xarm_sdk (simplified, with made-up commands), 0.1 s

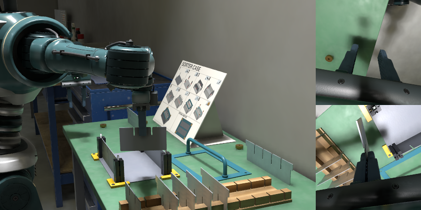R 308 -266 169, 0 0 -100, 48 88 0, 1. L 297 279 145, 0 0 -100, -99 17 0, 40. Base. Camera -229 -1357 529, 46 86 -23, 88 -48 -3
right.set_servo_cartesian([308.0, -266.0, 169.0, -179.8, 0.1, 151.5])
right.set_gripper_position(11)
left.set_servo_cartesian([297.3, 278.9, 145.3, 179.7, 0.0, -99.6])
left.set_gripper_position(307)
base.move(0.0, 0.0, 0.0)

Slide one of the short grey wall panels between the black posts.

right.set_servo_cartesian([318.4, -241.7, 164.8, -180.1, 0.4, 160.5])
right.set_gripper_position(0)
left.set_servo_cartesian([297.5, 279.1, 145.7, 179.8, 0.0, -99.6])
base.move(0.0, 0.1, 0.0)
